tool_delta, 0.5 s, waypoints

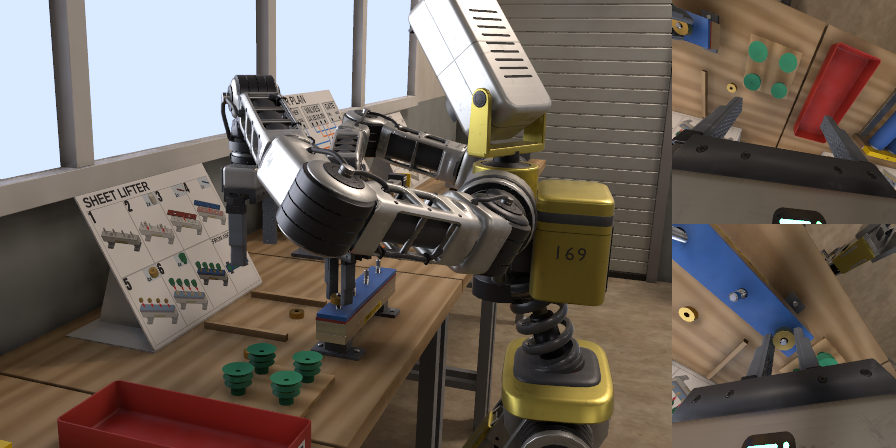R 13 417 1199, 0 100 0, 63 0 -78, 29. L -110 279 1009, 0 100 0, -27 0 -96, 110. Base. Camera 526, 0 24 97, 100 -2 0

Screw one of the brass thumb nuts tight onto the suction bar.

R500500508500500500487 L500500500 B500500500
